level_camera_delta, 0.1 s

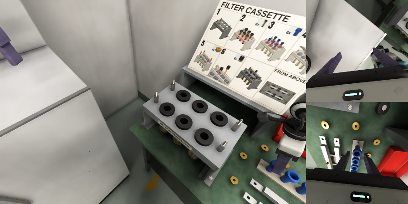R 450 515 156, 23 95 -23, 71 0 70, 56. L -371 165 272, 0 100 0, 100 0 -5, 128. Base. Head 3 49. Camera 593, 0 76 65, 100 0 0

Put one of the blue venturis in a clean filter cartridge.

R500510499500500500460 L500500500 B500500500 E501500
